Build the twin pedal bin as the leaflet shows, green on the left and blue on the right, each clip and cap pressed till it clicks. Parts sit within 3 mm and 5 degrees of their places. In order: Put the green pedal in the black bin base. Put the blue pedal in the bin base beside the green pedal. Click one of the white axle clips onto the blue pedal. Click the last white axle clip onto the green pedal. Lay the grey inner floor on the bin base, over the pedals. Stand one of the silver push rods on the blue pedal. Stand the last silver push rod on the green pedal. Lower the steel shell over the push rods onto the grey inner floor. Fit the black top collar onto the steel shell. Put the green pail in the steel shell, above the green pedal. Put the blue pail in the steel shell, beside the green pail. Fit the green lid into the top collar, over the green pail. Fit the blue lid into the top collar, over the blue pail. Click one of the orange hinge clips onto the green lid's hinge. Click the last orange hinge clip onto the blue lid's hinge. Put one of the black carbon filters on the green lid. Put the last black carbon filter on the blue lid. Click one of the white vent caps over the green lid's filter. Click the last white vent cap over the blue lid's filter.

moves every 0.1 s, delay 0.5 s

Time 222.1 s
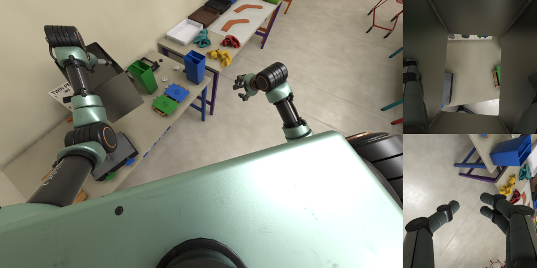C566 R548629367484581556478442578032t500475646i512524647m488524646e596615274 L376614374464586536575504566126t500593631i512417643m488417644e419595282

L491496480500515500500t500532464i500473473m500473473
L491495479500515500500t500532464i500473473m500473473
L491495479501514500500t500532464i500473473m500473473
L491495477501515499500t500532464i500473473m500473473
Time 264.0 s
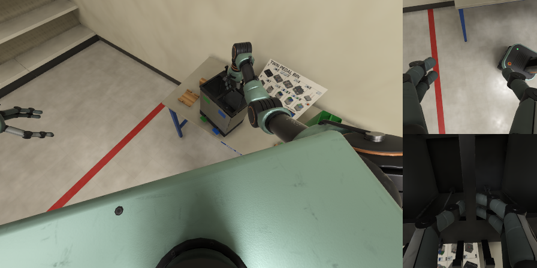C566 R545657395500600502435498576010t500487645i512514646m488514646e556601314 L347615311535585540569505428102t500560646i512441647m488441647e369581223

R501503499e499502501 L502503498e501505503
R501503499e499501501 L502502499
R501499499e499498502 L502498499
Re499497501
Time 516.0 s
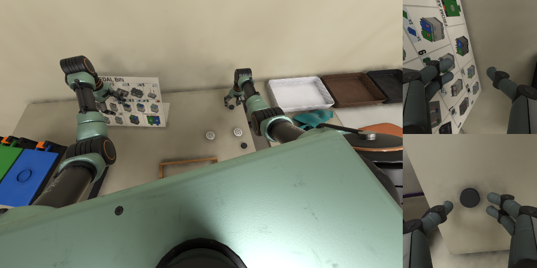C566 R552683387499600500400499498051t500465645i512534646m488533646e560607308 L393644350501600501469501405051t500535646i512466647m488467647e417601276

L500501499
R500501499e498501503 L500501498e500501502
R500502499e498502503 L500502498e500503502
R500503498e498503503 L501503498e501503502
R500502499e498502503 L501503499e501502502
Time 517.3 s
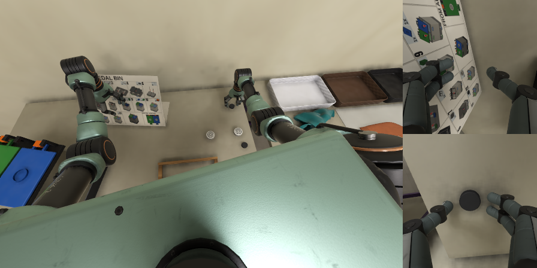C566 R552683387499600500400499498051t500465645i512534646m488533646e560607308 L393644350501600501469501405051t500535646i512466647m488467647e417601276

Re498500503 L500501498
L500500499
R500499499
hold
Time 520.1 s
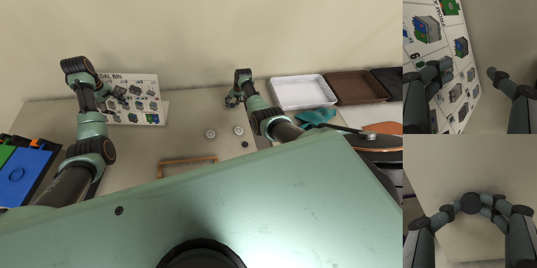C566 R552684387499600500400499498026t500479645i512523646m488522647e560607308 L393644350501600501469501405051t500535646i512466647m488467647e417601276

R500487499t500511496m500491497
R500484499
R501482499i500491497
R501482499m500491497
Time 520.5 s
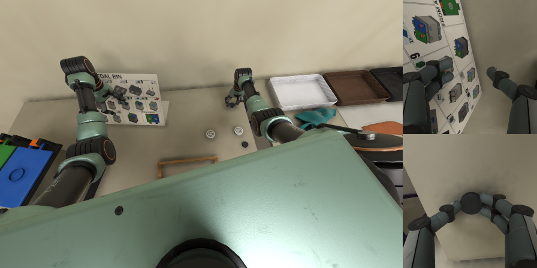C566 R552682387499600500400499498026t500479645i512523646m488522647e560607308 L393644350501600501469501405051t500535646i512466647m488467647e417601276

R501488499t500512496
R500495499m500490497
hold
Ri500491497
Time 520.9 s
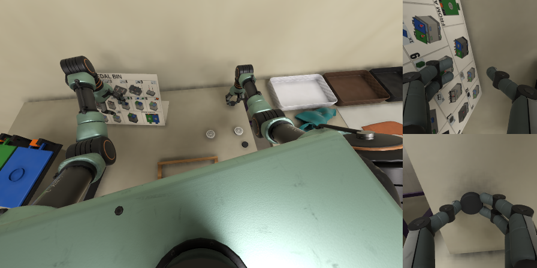C566 R552677387499600500400499498025t500479645i512522646m488521646e561608307 L393644350501600501469501405051t500535646i512466647m488467647e417601276

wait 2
R497496499
R493491501
R487482503
R481475503
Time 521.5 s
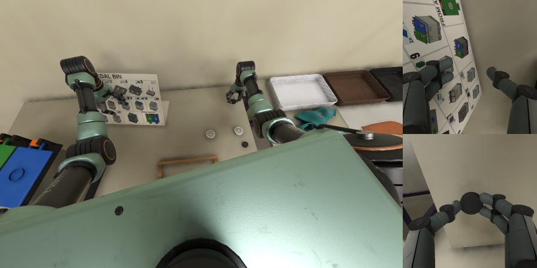C566 R552673387499600500400499498025t500479645i512522646m488521646e562608307 L393644350501600501469501405051t500535646i512466647m488467647e417601276

R477469504
R473466505
R473467505
R472468505
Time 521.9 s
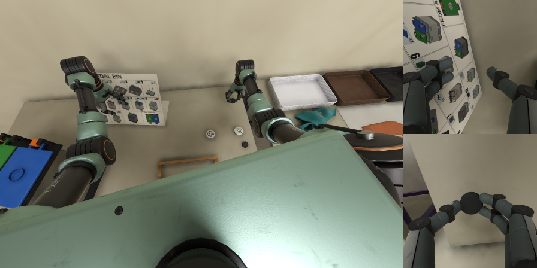C566 R550671387499600500400499498025t500479645i512522646m488521646e561608307 L393644350501600501469501405051t500535646i512466647m488467647e417601276

R473469504
R473469504
R477471504
R481476503
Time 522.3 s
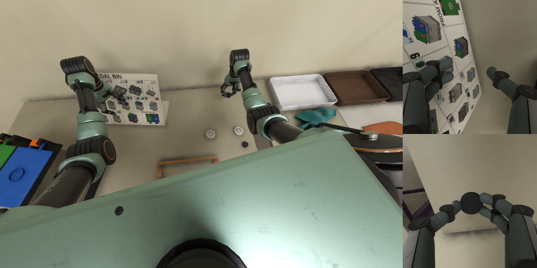C566 R539657390499600500400499498025t500479645i512522646m488521646e554605310 L393644350501600501469501405051t500535646i512466647m488467647e417601276

R486481502
R491487501
R495491501
hold
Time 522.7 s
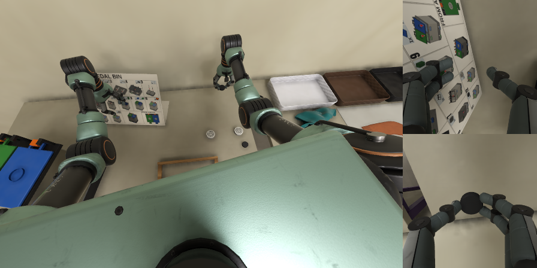C566 R528645392499600500400499498025t500479645i512522646m488521646e546600314 L393644350501600501469501405051t500535646i512466647m488467647e418601276

hold
hold
B496502498
B485507493
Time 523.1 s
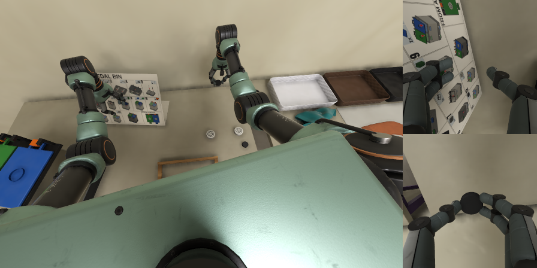C566 R524640393499600500400499498025t500479645i512522646m488521646e543597316 L393644350501600501469501405051t500535646i512466647m488467647e418601276

B470513486
B457519480
B449523476
B446525475
B450523476
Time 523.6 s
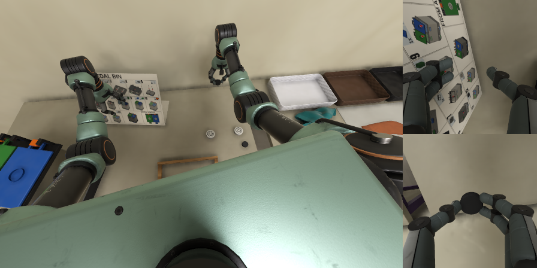C566 R523640393499600500400499498025t500479645i512522646m488521646e543596314 L393644349501600500469500405051t500535646i512466647m488467647e417601274

B458519480
B472513486
B487506493
B497501494
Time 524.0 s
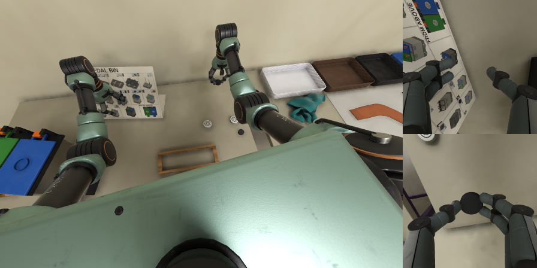C566 R523639393499600501400499498025t500479645i512522646m488521646e543597317 L393643350501600501469501405051t500535646i512466647m488467647e417602276

B499498489
B497498479
R503497496500500500500 B495498468
B493499459
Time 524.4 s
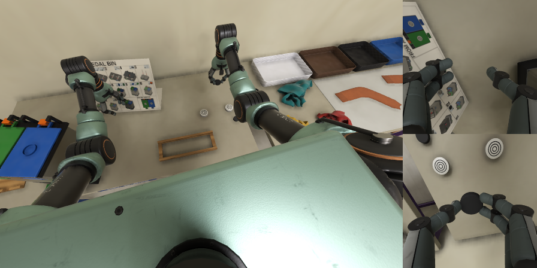C565 R523639395499600501400499498025t500479645i512522646m488521646e543596320 L393644352501600501469501405051t500535646i512466647m488467647e418601279

B491498450
B490498443
R500500500 B489497434
B488497430
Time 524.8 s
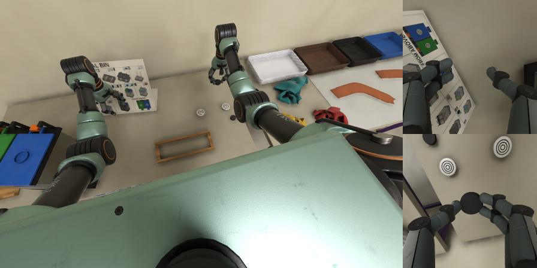C566 R524640393499600500400499498025t500479645i512522646m488521646e543596315 L393644350501600500469501405051t500535646i512466647m488467647e418601275

B487497424
B487497419
B486497416
B486497417
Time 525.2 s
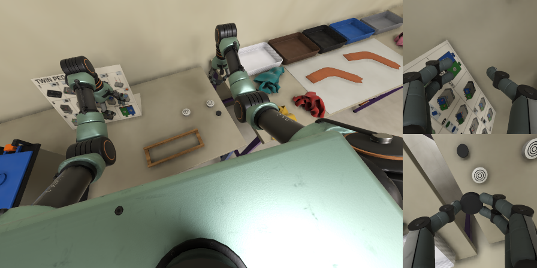C566 R524639394499600500400499498025t500479645i512522646m488521646e541596318 L393644350501600501469501405051t500535646i512466647m488467647e416602275

B486497415
B486497415
B486497418
B487497422
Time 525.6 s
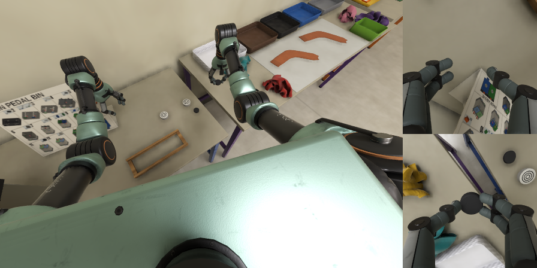C566 R524639393499600500400499498025t500479645i512522646m488521646e539596318 L393644350501600501469501405051t500535646i512466647m488467647e415601274

B488497428
B489497433
B490498439
B492498447
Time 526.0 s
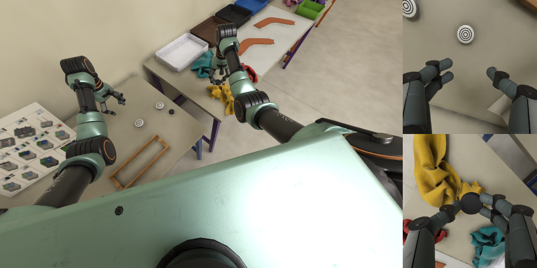C566 R524639393499600500400499498025t500479645i512522646m488521646e543596316 L393644350501600500469501405051t500535646i512466647m488467647e418601276

B493498457
B494498465
B496499476
B498499485
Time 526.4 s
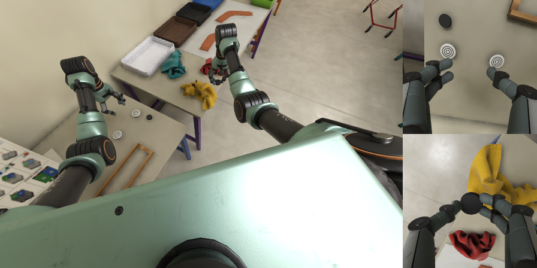C566 R523639393499600500400499498025t500479645i512522646m488521646e540596318 L393644350501600501469501405051t500535646i512466647m488467647e416601275

hold
hold
hold
hold
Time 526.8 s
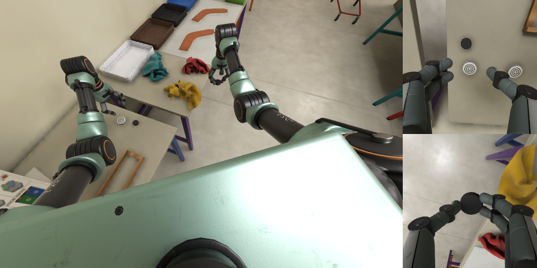C566 R523639394499600500400499498025t500479645i512522646m488521646e541596317 L393644350501600501469501405051t500535646i512466647m488467647e416601276

hold
hold
hold
hold
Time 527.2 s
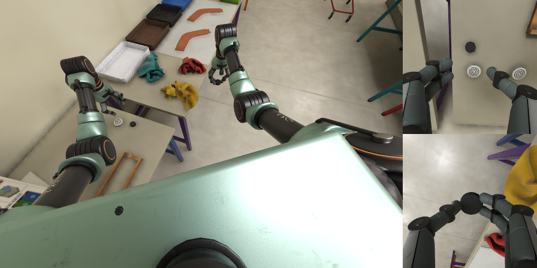C566 R524639393499600500400499498025t500479645i512522646m488521646e543596316 L393644350501600501469501405051t500535646i512466647m488467647e418601276

L500504499
L500511499
L501519499
L501525499
L502529498
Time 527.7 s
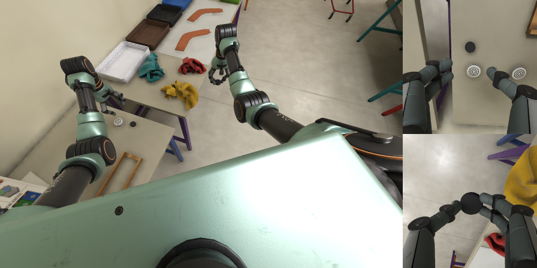C566 R523639393499600500400499498025t500479645i512522646m488521646e543596316 L393644350501600501469501405051t500535646i512466647m488467647e417601276

L502531498
L501532498
L500533498
L500532499
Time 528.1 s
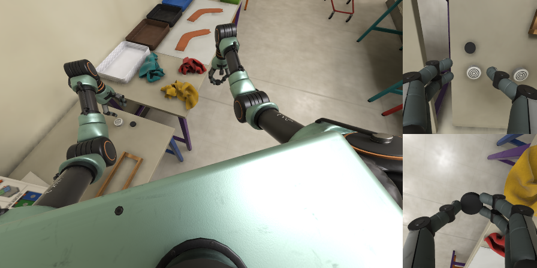C566 R523639393499600500400499498025t500479645i512522646m488521646e543596316 L393650350501600500469501405051t500535646i512466647m488467647e418602275

L500530500
L500526500
L500522499
L500515499
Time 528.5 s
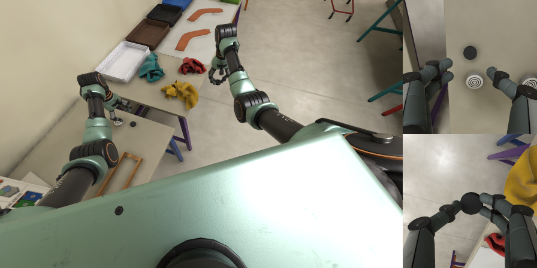C566 R523639393499600500400499498025t500479645i512522646m488521646e543596316 L393664350501600500469501405051t500535646i512466647m488467647e419603275

L500509498
L501504498
hold
hold
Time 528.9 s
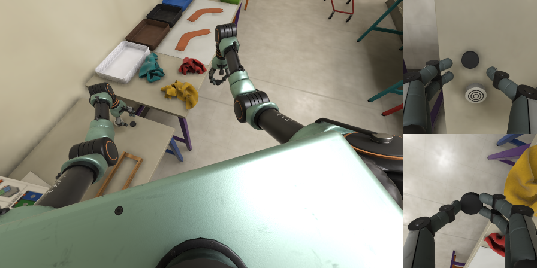C566 R523639393499600500400499498025t500479645i512522646m488521646e543596316 L393676350501600500469501405051t500535646i512466647m488467647e419601277

L500498498
hold
hold
L501499498
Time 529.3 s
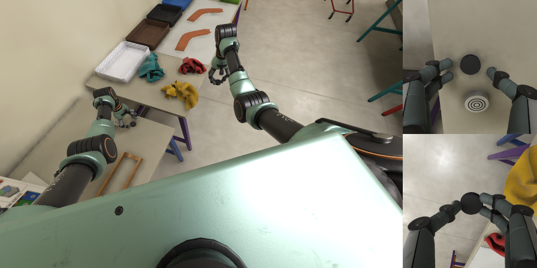C566 R524639393499600500400499498025t500479645i512522646m488521646e543596316 L393680350501600501469501405051t500535646i512466647m488467647e419600278

L500501497
L500503497
L500503497
L501502498
L501502497
L501503497
L500503497
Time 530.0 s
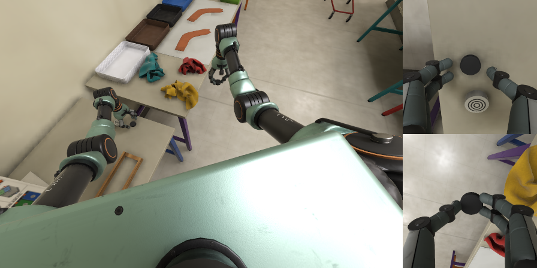C566 R523639393499600500400499498025t500479645i512522646m488521646e543596316 L393681350501600501469501405051t500535646i512466647m488467647e419600278

L500502498
hold
hold
hold
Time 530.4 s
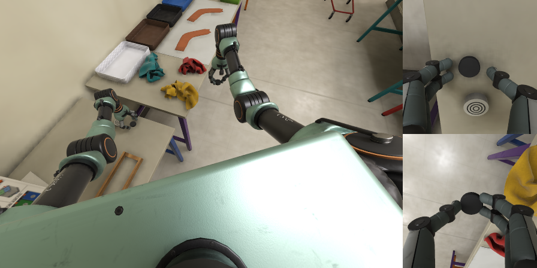C566 R523639393499600500400499498025t500479645i512522646m488521646e543596316 L393683350501600501469501405051t500535646i512466647m488467647e419600278

hold
hold
hold
hold
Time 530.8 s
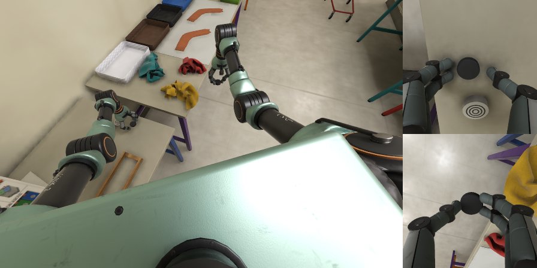C566 R523639393499600500400499498025t500479645i512522646m488521646e543596316 L393684349501600501469501405051t500535646i512466647m488467647e418600278

L501498498
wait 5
L500499498
hold
L500499498
L501499498
hold
hold
hold
hold
Lt500495500i500505500m500505500
hold
Lt500495500i500505500m500505500
Lt500495500i500505500m500506500
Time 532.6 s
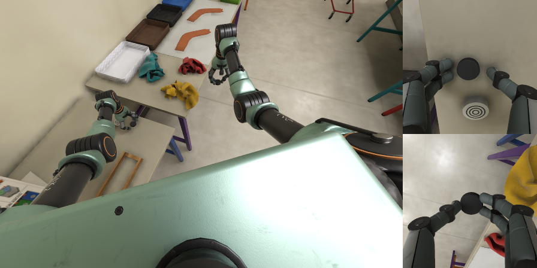C566 R523639393499600500400499498025t500479645i512522646m488521646e543596316 L393684349501600501469501405051t500535646i512466647m488467647e418599278

Lt500495500i500506500m500506500
Lt500494500i500506500m500506500
Lt500494500i500506500m500506500
Lt500494500i500506500m500506500
Lt500497500i500506500m500506500
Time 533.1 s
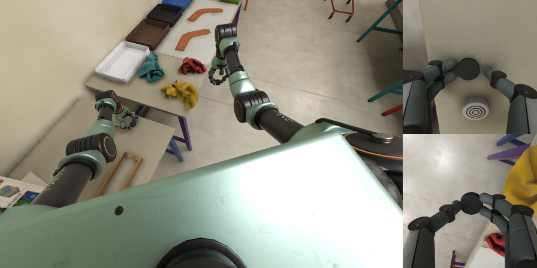C566 R523639393499600500400499498025t500479645i512522646m488521646e543596316 L393684349501600501469501405042t500530646i512471647m488471647e418599278

Lt500496499i500503499m500503499
Lt500491497i500506498m500506498
Lt500486494i500509496m500509496
Lt500486494i500510496m500510496
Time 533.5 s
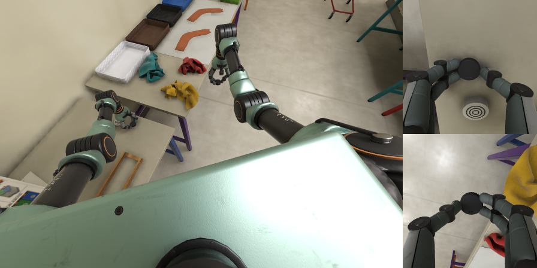C566 R523639393499600500400499498025t500479645i512522646m488521646e543596316 L393684349501600501469501405028t500523646i512477647m488478647e418599278

Lt500486495i500511496m500511496
hold
Li500511497
hold
hold
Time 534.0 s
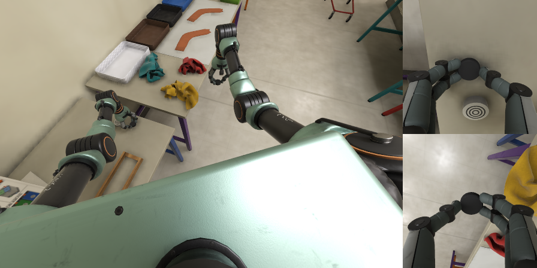C566 R523639393499600500400499498025t500479645i512522646m488521646e543596316 L393684349501600501469501405025t500521645i512479647m488480647e418599278

Lt500493498i500506498m500506498
Lt500501500i500501500m500501500
Lt500501500i500498500m500498500
Lt500502500i500497500m500497500
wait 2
Lm500498500
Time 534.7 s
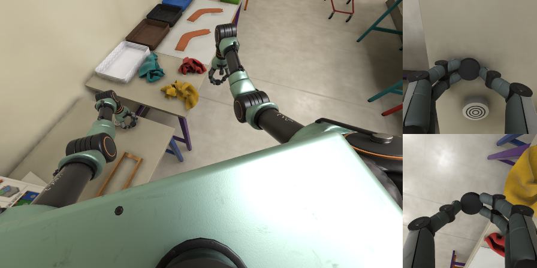C566 R523639393499600500400499498025t500479645i512522646m488521646e543596316 L393684349501600501469501405026t500523645i512478647m488480647e418599278

Lt500501500
Lm500499500
hold
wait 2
L501499498
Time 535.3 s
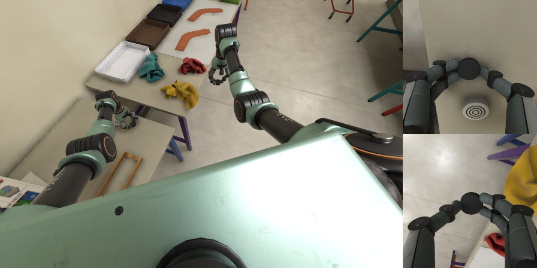C566 R523639393499600500400499498025t500479645i512522646m488521646e543596316 L393684349501600501469501405032t500525645i512476647m488476647e418599278

R500500499 L501500498
R500501499
hold
R501499498
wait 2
R500499499
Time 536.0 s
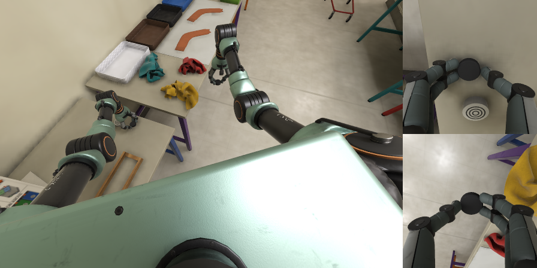C566 R523640394499600500400499498025t500479645i512522646m488521646e543596316 L393685349501600501469501405033t500525646i512475647m488476647e418599279

Lt500495500i500505500m500505500
hold
L500499498t500495500i500505500m500505500
Lt500498499i500501499m500501499
Lt500493497i500505498m500504498
Lt500488496i500509497m500508497
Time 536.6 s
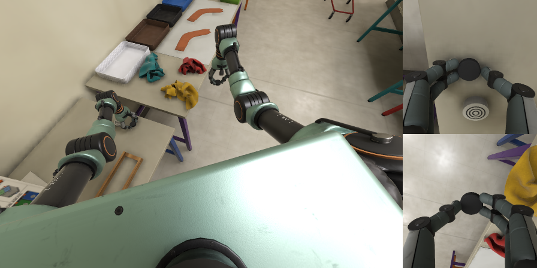C566 R524640393499600500400499498025t500479645i512522646m488521646e543596316 L393685350501600501469501405033t500525645i512475647m488476647e418599279

Lt500486495i500511497m500510497
Lt500487496
hold
L501497498
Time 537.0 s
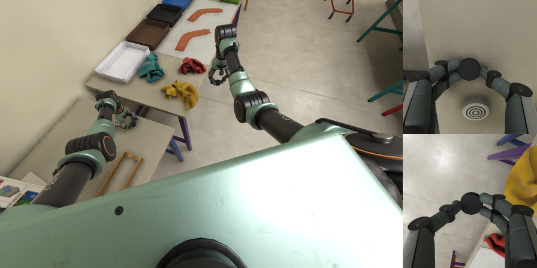C566 R523640394499600500400499498025t500479645i512522646m488521646e543596316 L393685350501600501469501405028t500523646i512478647m488479647e418599279

L501491498
L501482498
L501471499
L501463500
L502459502
L503459502
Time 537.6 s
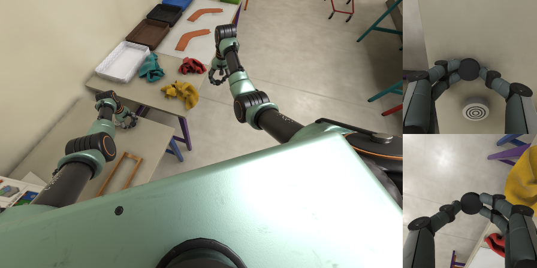C566 R523640393499600500400499498025t500479645i512522646m488521646e543596316 L393684349501600501469501405025t500522645i512478646m488479646e418600278

L504458504
L503458504
L502457505
L502460504
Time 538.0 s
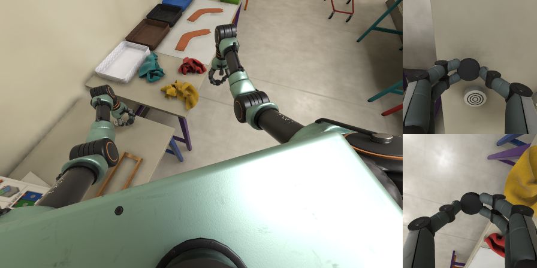C566 R523640393499600500400499498025t500479645i512522646m488521646e543596316 L393674350501600501468501405025t500521645i512478646m488479646e419603275

L503465504
L503472502
L502479501
L501487500
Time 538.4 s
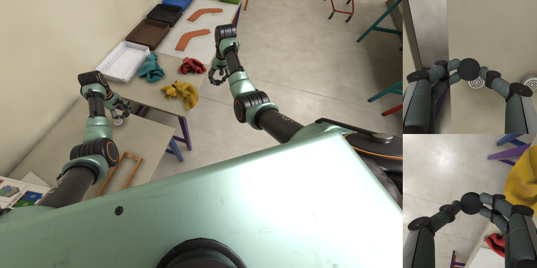C566 R523640393499600500400499498025t500479645i512522646m488521646e543596316 L394657352501600501469501405025t500521645i512478646m488479646e419603276

hold
hold
hold
hold
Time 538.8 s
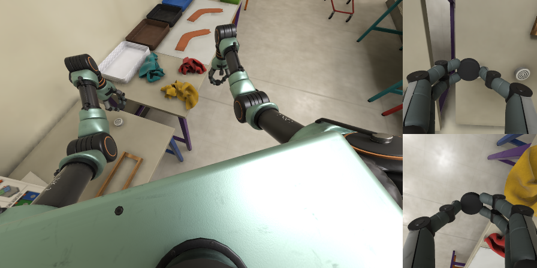C566 R523640393499600500400499498025t500479645i512522646m488521646e543596316 L395643353501600501469501405025t500521645i512478646m488479646e419599279

hold
hold
L500499499
hold
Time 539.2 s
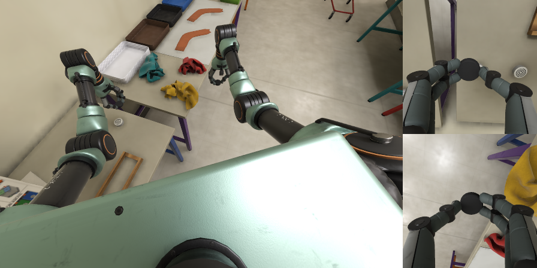C566 R523640393499600500400499498025t500479645i512522646m488521646e543596316 L395640354501600501469501405025t500521645i512478646m488479646e419598280

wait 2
R501497499 L500497499
R501492499e499492502 L500492499e500492502
R500485499e499485502 L500486499e500485502
R500479498e499479502 L501479499e500479502
R500475498m500489496e499476502 L501475498e500476502
R501472498e499475502 L501472498e500475503
R501474499e499475502 L500474498e500475502
R500477499e499475502 L500477499e500476502
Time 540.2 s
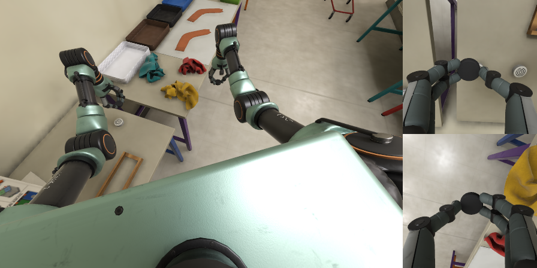C566 R524639393499600500400499498025t500479645i512522646m488521646e543596316 L395639354501600501469501405025t500521645i512478646m488479646e419598280

R500479498e499477502 L500479499e500477502
R500477498e499477502 L501478499e500477502
R501479498e499477502 L501479498e501477502
R501478499e499475502 L501478498e501476502
